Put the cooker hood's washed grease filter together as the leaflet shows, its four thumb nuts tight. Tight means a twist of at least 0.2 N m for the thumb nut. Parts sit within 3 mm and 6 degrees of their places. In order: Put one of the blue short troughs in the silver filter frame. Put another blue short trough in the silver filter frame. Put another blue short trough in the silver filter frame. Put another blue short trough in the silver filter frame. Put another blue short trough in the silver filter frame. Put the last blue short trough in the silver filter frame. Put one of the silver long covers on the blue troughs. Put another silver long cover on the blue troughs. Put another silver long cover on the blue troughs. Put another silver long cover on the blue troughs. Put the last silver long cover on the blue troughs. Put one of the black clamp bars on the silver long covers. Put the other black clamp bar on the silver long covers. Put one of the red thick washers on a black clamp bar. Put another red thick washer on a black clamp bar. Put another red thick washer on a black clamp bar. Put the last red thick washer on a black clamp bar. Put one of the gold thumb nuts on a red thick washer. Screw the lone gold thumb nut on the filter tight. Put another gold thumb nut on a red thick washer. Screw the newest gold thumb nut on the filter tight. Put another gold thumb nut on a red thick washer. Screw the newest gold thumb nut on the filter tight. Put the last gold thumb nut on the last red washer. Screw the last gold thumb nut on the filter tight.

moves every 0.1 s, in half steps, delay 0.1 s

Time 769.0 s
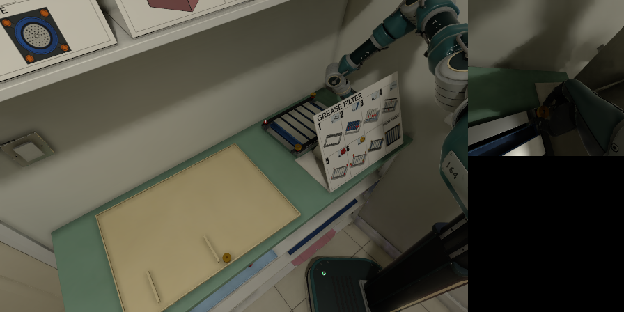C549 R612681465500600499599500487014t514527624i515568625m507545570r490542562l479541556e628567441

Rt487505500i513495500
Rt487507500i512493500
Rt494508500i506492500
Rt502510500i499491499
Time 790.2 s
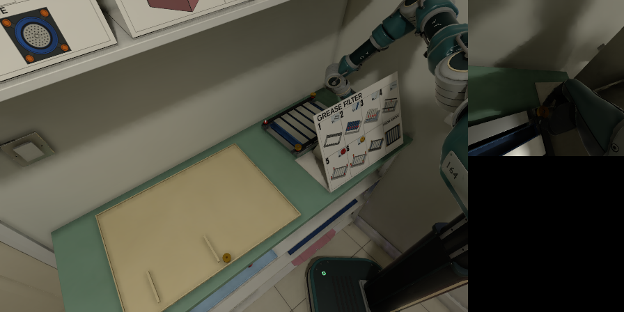C549 R612682465500600499599500487012t515529625i515566625m507545570r490542562l479541556e627567441

Rt493499500i506500500
Rt488503500i511497500
Rt487507500i513493500
Rt491508500i509493500
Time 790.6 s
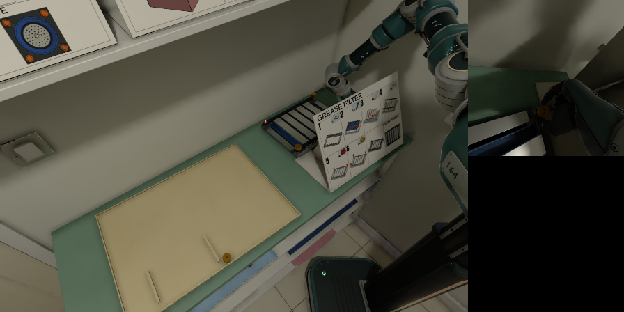C549 R612682465500600499599500487012t505528624i524566625m507545570r490542562l479541556e627567441

Rt499509499i502492499
Rt506511499i496490498
Rt510511499i494489497
Rt511507500i495492498
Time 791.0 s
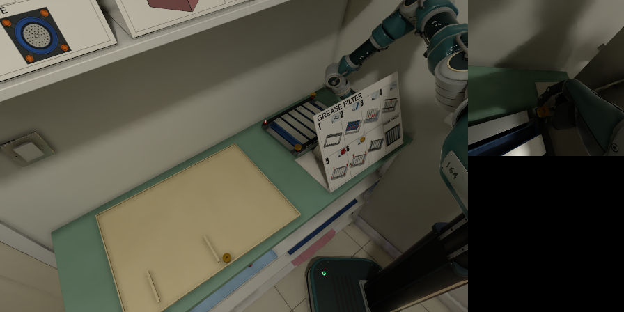C549 R612682465500600499599500487001t501536624i528559625m507545570r490542562l479541556e627567441

Rt511507499i495492497
Ri495492497
Rt511508498i495492497
R500500498t511509497i494492496
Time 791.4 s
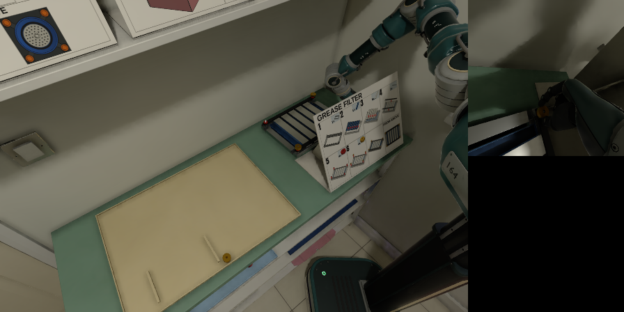C549 R612681465500600499599500487004t504533625i526560625m507545570r490542562l479541556e627567441

Rt512510497i494491496
Ri494490496
Rt510512496i496489496
hold
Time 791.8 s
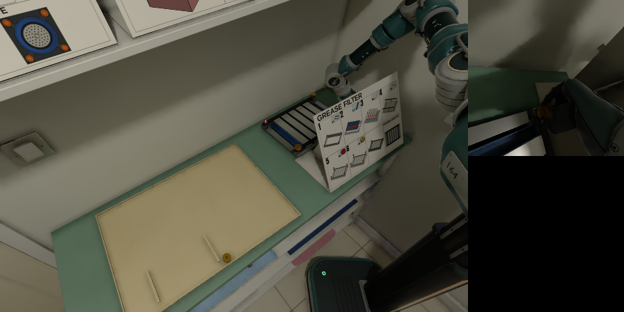C549 R612682465500600499599500487009t511530625i518564625m507545570r490542562l479541556e627567441

Rt503500499i498500499
Rt502497500i499503500
Rt501497500i500503500
Rt497498500i504502500
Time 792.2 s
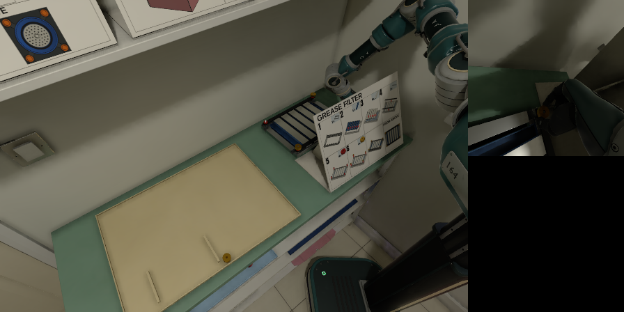C549 R612682465500600499599500487013t514528624i515567625m507545570r490542562l479541556e627567441

Rt490501500i509499500
Rt486505500i512495500
Rt488507500i511493500
Rt495509499i505492499
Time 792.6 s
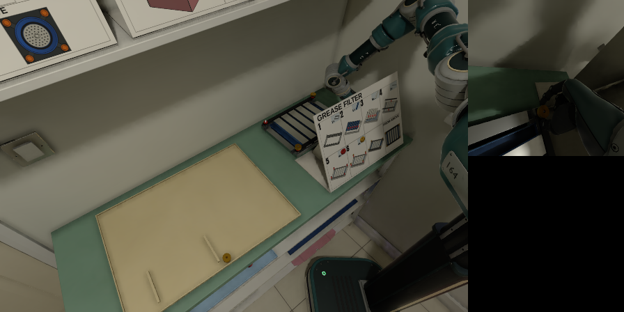C549 R612682465500600499599500487010t503529625i527565625m507545570r490542562l479541556e627567441

Rt503510499i498491498
Rt509512499i494489497
Rt511508500
Ri495492498
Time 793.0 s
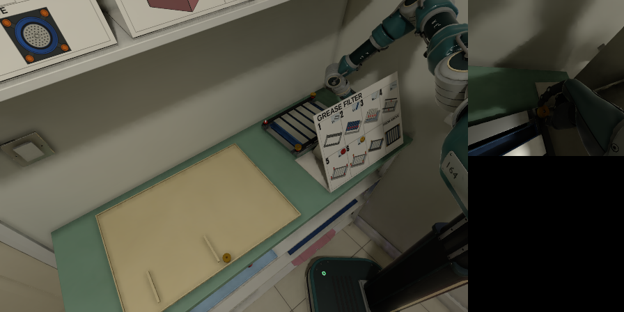C549 R612682465500600499599500487001t501536624i528559625m507545570r490542562l479541556e627567441

Rt511507499i495492497
Rt511508498i495492497
Rt511508497i494492496
Rt511509497i494491496
